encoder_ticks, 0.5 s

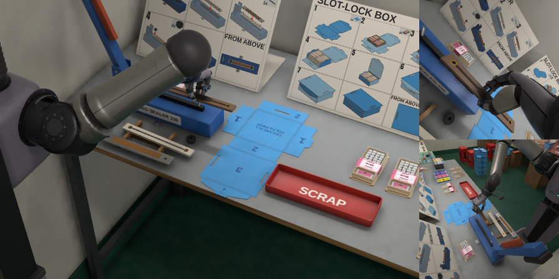R joints 137 43 22 117 -120 -33 85, 513 -183 128, 0 1 -100, 100 0 0, 18, tips 13 25 104, 20 56 105, 5 56 105, -9 36 46. Torso joints 771. Camera -685 -938 1239, 64 39 -67, 49 -87 -3
3612,2536,2296,3375,688,1670,3016,18,13,25,104,20,56,105,5,56,105,-9,36,46,771

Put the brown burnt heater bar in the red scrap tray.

3781,2660,2046,3349,765,1801,2769,4,16,47,95,19,44,102,5,44,100,-9,36,46,771
